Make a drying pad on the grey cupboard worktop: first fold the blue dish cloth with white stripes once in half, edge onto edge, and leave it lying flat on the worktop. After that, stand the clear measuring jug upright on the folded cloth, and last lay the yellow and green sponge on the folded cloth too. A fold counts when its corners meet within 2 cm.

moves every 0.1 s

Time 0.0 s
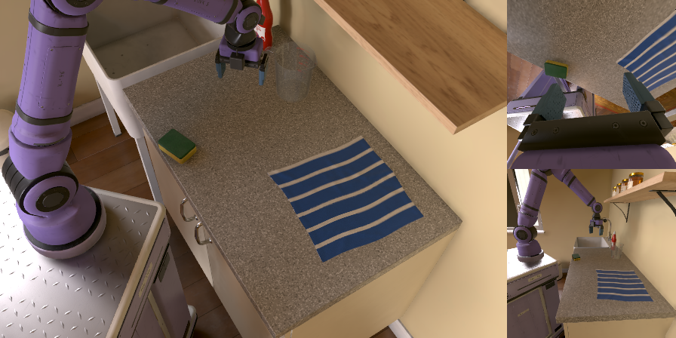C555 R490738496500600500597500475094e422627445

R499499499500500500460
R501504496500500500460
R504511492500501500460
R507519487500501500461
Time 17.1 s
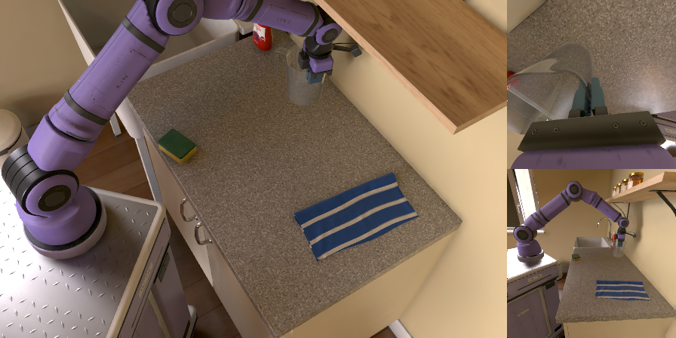C555 R539762515498600505527506404005e457663473

R505498487
hold
hold
R504498488
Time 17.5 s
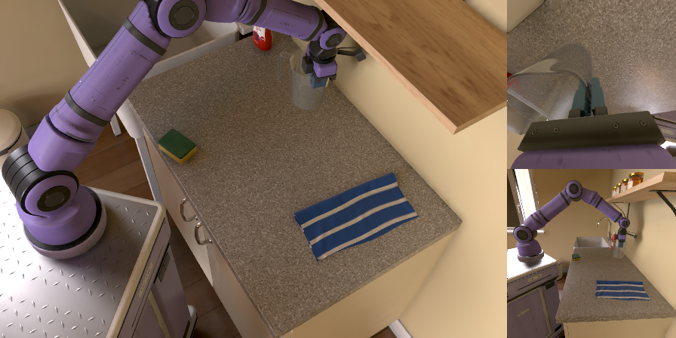C555 R540762512498600505527506404005e458663471

R510498476
R515498466501500500500
R517498462
R520498456
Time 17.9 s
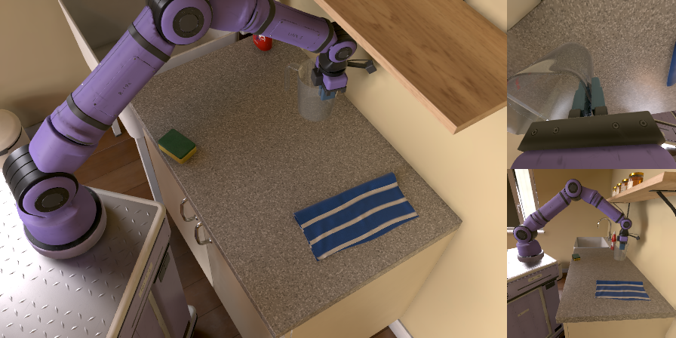C555 R546762499498600506527506404005e461662465

R522498452
R523498450
R523498451
R523498451500500499500
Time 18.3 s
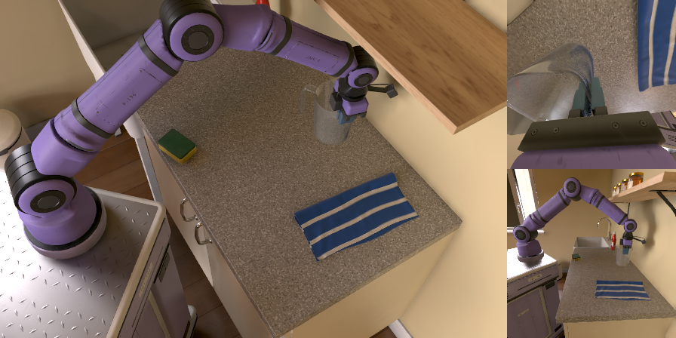C555 R557763478498600506527506404005e468664455

R523497450
R523497450
R524498449
R523499450
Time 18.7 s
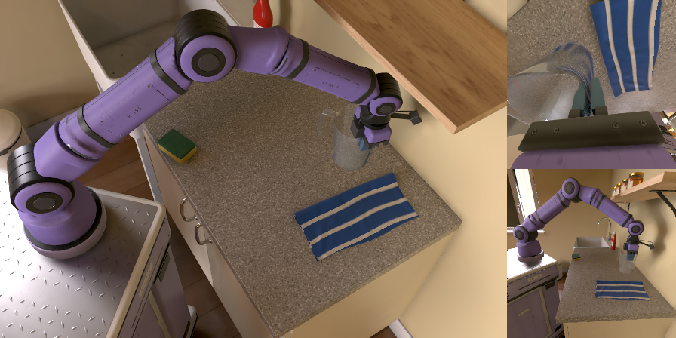C555 R566762459498600505527506404006e475667444

R523498450
R522499452
R521500454
R518506461
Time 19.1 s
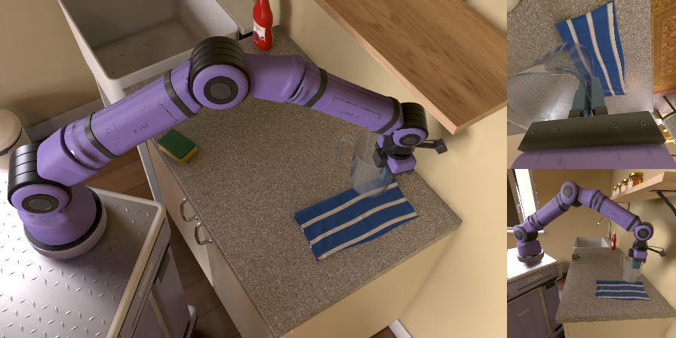C555 R578763436498600505527506404006e482674433

R514513468
R508519480
R504520489
R501517496
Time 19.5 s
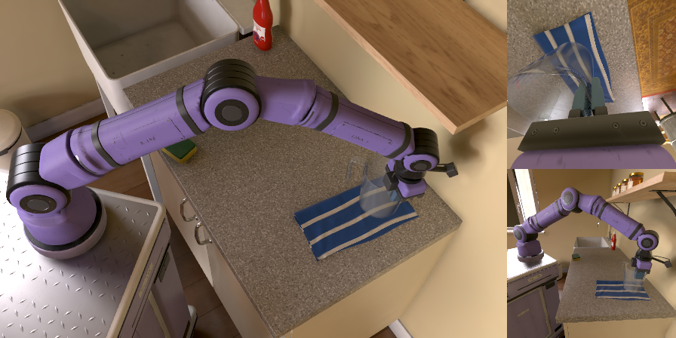C555 R582769427498600505527506404006e487682428

R499512498
R498505499
hold
hold
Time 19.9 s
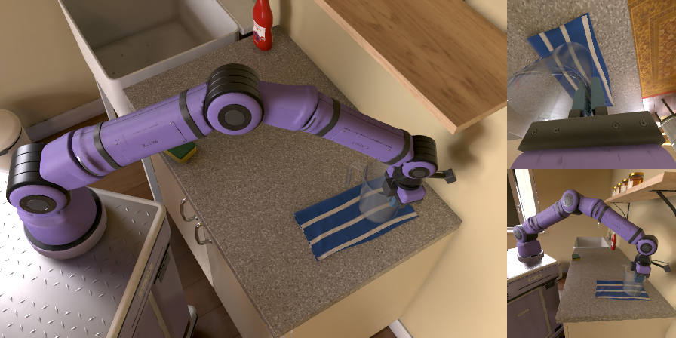C555 R583774426499600506527506404005e487683428

hold
R499499500500500500540
R499499500500500500540
R499499499500500500540
R498498499500500500540
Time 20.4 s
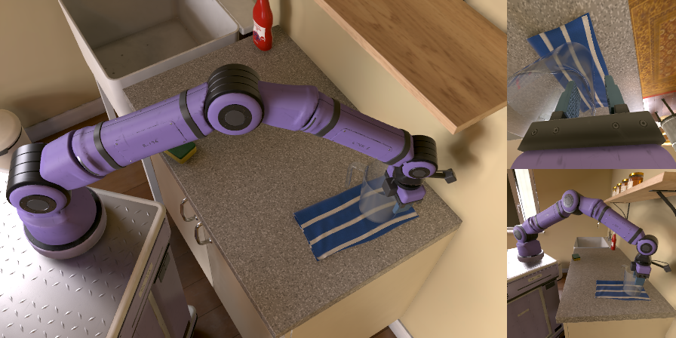C555 R583774426498600506527506404041e488684428

R498498499500500500540
R499499500500500500520
R499499499
hold
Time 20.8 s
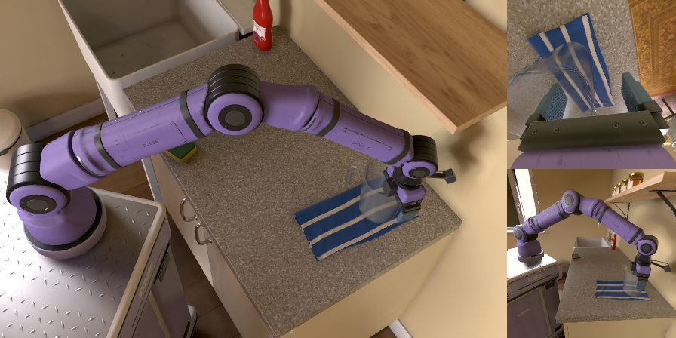C555 R583775426498600506527506404089e488684428

R499492499
R499483500
R496473501
R492466502
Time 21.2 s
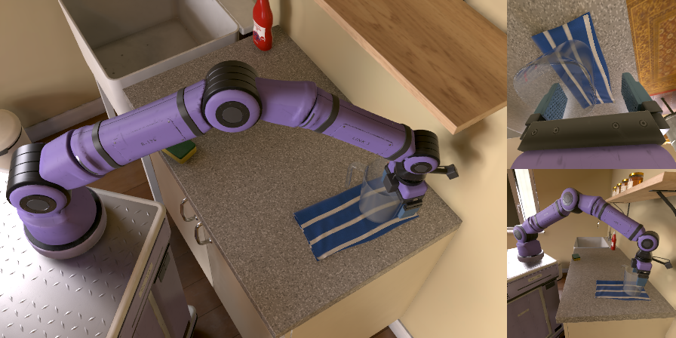C555 R582768426498600506527506404089e486680428

R482465507500503500500
R469470513500506500500
R459480518499508500500
R453490522499509500500e468461522
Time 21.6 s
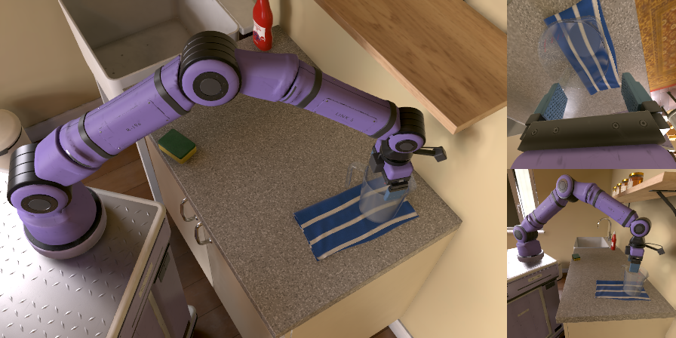C555 R573757430499600505521506402089e476665432

R450498522499509500500
R450501522500509501500
R450501522500510501500
R450503522499509500500
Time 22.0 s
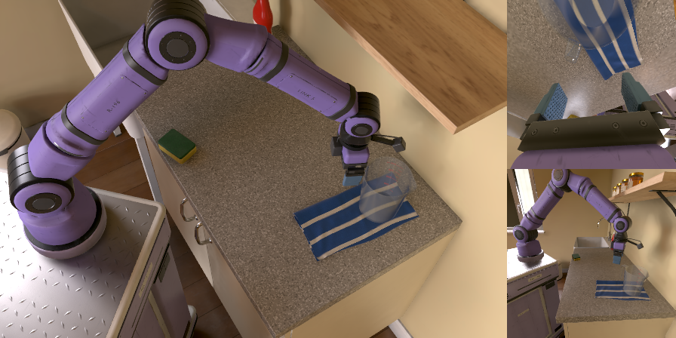C555 R549757441499600505505505400089e462651440

R450505522499509500500
R451507521500509501500
R451508522500509501500
R451509522499509500500
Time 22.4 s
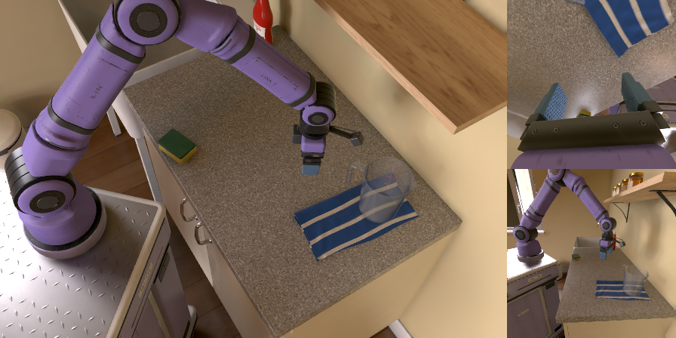C555 R528761451500600504491504400089e450642446

R450509522499509500500
R450509521499510501500
R451509521500509501500
R451510522500509500500
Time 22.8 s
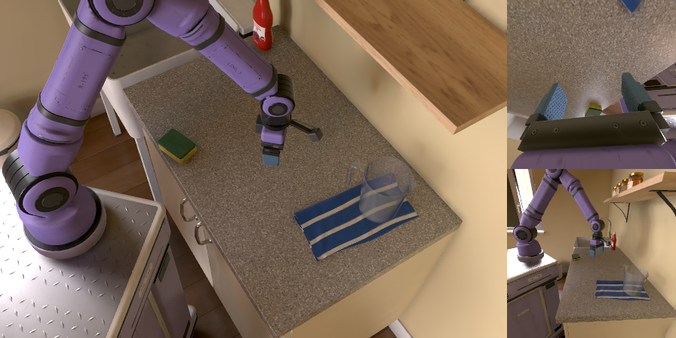C555 R510765460500600503479503402089e439637452

R451509521499509500500
R452509521499509501500
R451509522500509501500
R450510521500509500500
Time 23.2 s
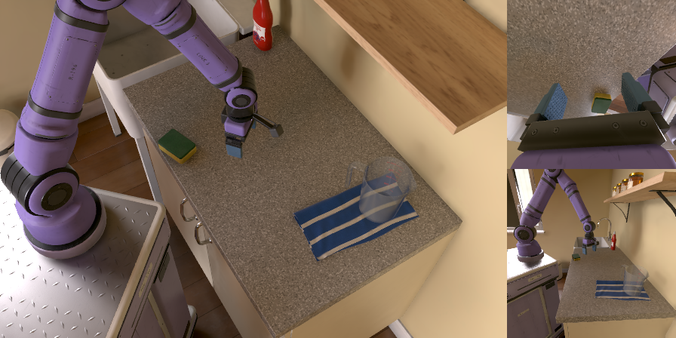C555 R486770471500600502464502407089e429634458

R450510521499509500500
R451510521499509500500
R452510521500509500500
R452509521500509500500
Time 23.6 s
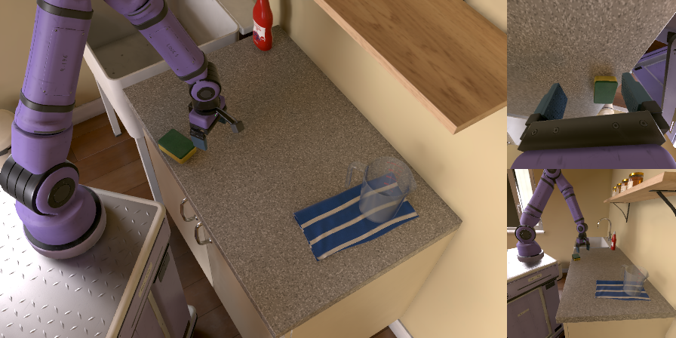C555 R465775480501600501451501413089e419633465

R453509521500509501500
R454511520500509501500
R459513517499508500500
R467516515499506500500
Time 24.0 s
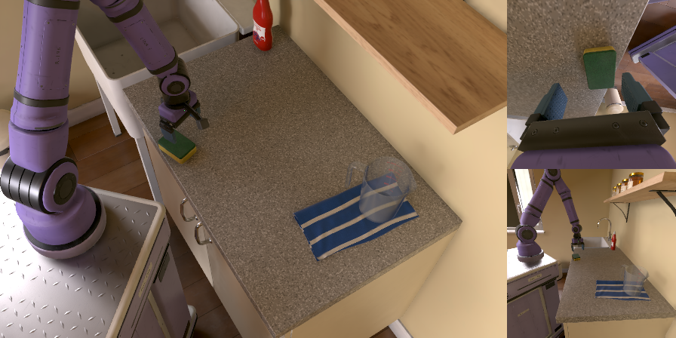C555 R446780489501600500440500420089e409634473

R476518511500505500500
R487518505500505500500
R494514501
R497506500501501501500
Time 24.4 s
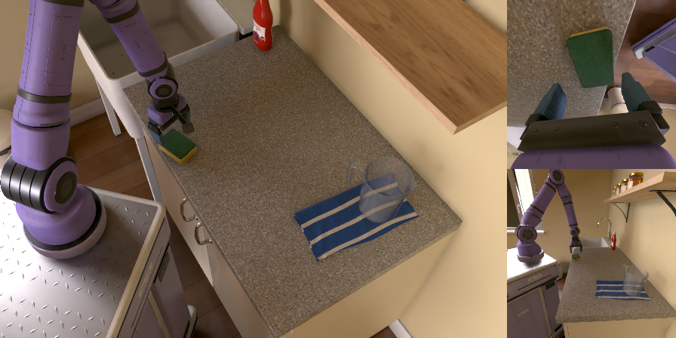C555 R439788492501600499435500424089e411639479

hold
R500499499500500500500
hold
R499499499
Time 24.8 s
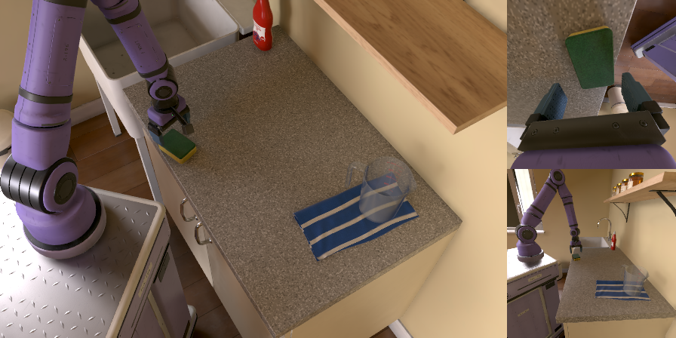C555 R439789493500600499435500424089e412639479

R500503496
R502510491
R504516489
R505520490
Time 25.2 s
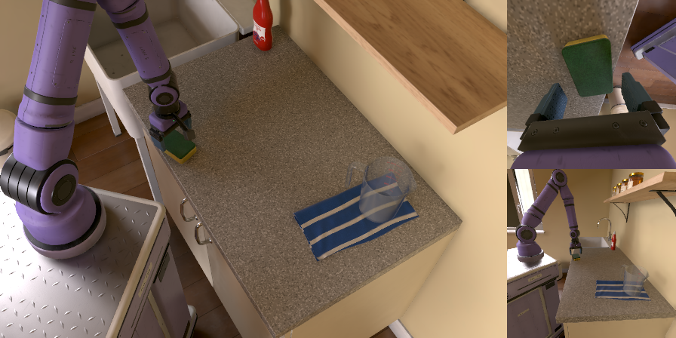C555 R440792490500600499435500424089e419641479

R505520492
R504517495
R502510497
R500504498
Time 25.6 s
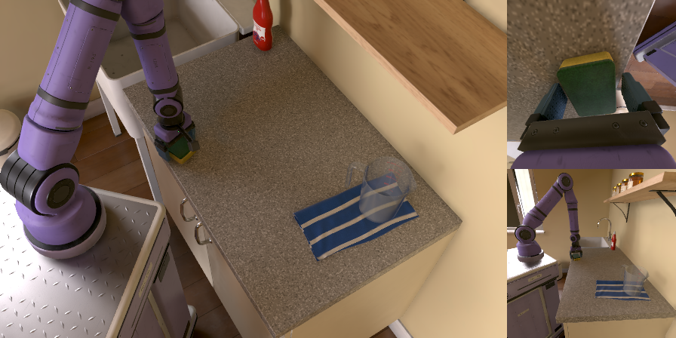C555 R442800488500600499435500424089e430647480

hold
hold
hold
R499499499500500500497
hold
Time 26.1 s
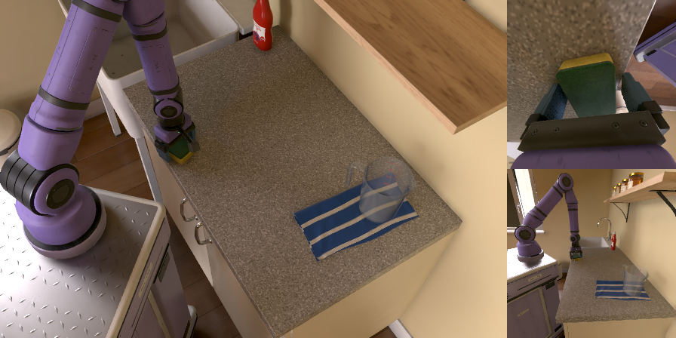C555 R442801488500600499435500424089e431648480

R499499499500500500497
R500499499500500500497
hold
R499499500501500500497
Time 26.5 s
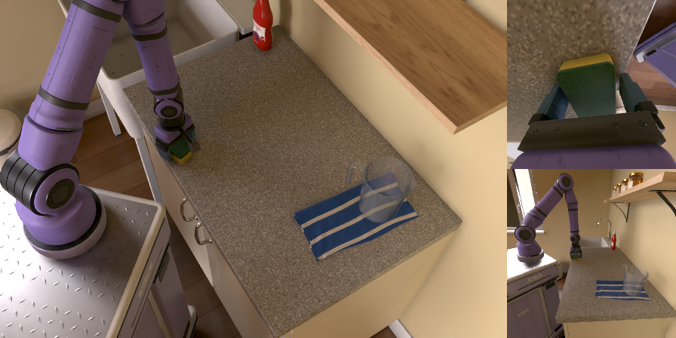C555 R442801487500600499435499424083e431648480

hold
R499498499500500500497
hold
R500499499500500500497
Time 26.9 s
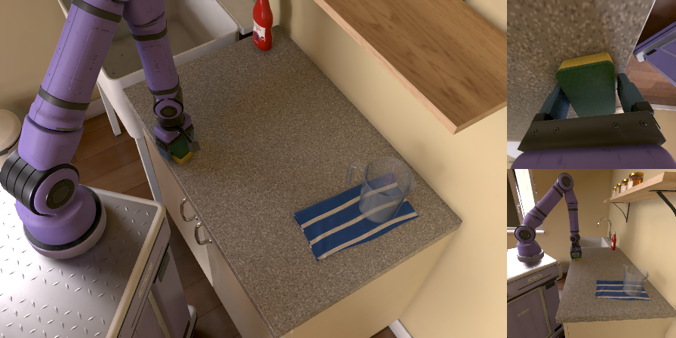C555 R442800488500600500435500424077e431647479

hold
R499499500500500499497
hold
R499499499500500500497
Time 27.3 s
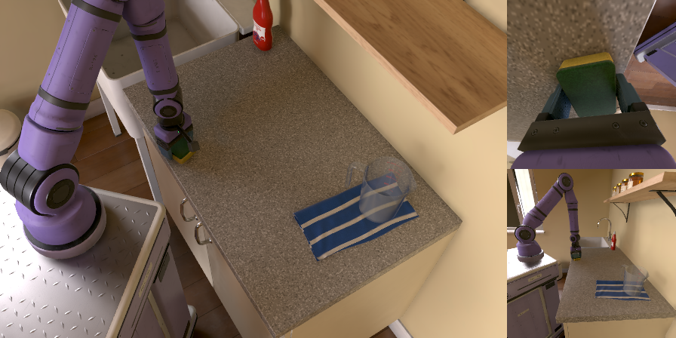C555 R442800488500600500435500424071e431647479

hold
R499499499500500500497
hold
R499499499500500500497
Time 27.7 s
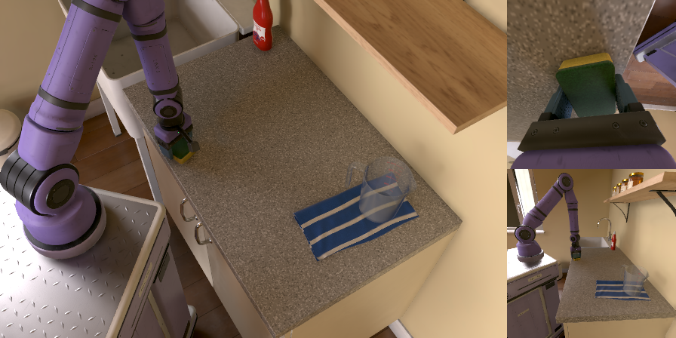C555 R442800488500600500435500424065e431647479

hold
R500499499500500500497
hold
R499499500500500500497
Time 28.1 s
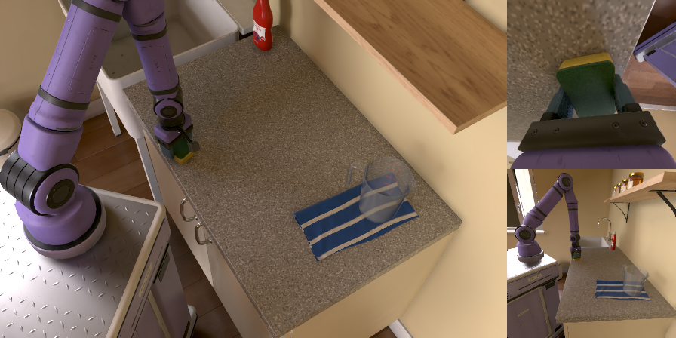C555 R442800487500600499435500424061e431647479

hold
R499499499500500500497
hold
R500499499500500500497
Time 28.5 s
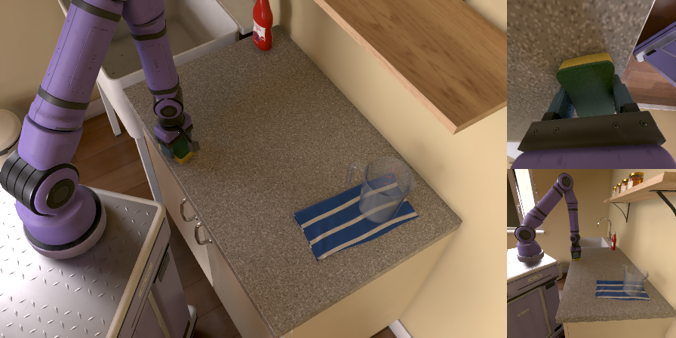C555 R442800488500600499435499424058e431647480

hold
hold
R499496499501500500497
R499490499
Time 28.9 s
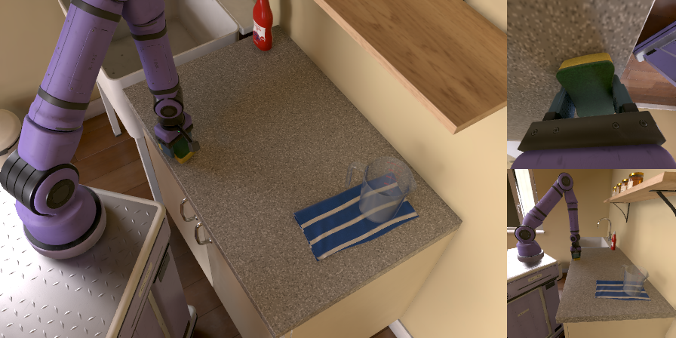C555 R442800488500600500435500424056e431647479

R501483499500500500497
R502478498
R508477493500500499497
R517480487
